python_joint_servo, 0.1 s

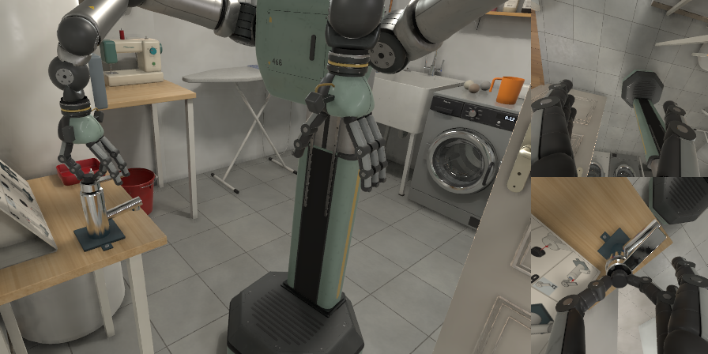R joints 109 24 -126 80 -65 22 13, 620 -206 178, 0 0 -100, -67 74 0, 19, tips 0 -19 144, 23 80 144, 0 17 146, -23 80 144. L joints 153 55 -141 124 -77 29 -123, 422 332 332, 0 0 -100, 0 -100 0, 126, tips 0 76 145, 23 -74 147, 0 -74 147, -23 -74 147. Torso joints 780. Base. Camera 913 622 573, -67 -60 -44, -68 73 5
right.servo_j([1.902, 0.424, -2.204, 1.390, -1.132, 0.380, 0.224])
right.gripper.move(0.019)
right.move_thumb(0.000, -0.019, 0.144)
right.move_index(0.023, 0.080, 0.144)
right.move_middle(0.000, 0.017, 0.146)
right.move_ring(-0.023, 0.080, 0.144)
left.servo_j([2.669, 0.962, -2.458, 2.169, -1.344, 0.500, -2.143])
left.gripper.move(0.126)
left.move_thumb(0.000, 0.076, 0.145)
left.move_index(0.023, -0.074, 0.147)
left.move_middle(0.000, -0.074, 0.147)
left.move_ring(-0.023, -0.074, 0.147)
torso.move(0.780)
base.move(0.000, 0.000, 0.000)

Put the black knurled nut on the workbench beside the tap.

right.servo_j([1.901, 0.422, -2.203, 1.389, -1.135, 0.380, -0.222])
right.gripper.move(0.004)
right.move_thumb(0.000, 0.003, 0.134)
right.move_index(0.023, 0.078, 0.145)
right.move_middle(0.000, -0.015, 0.129)
right.move_ring(-0.023, 0.079, 0.145)
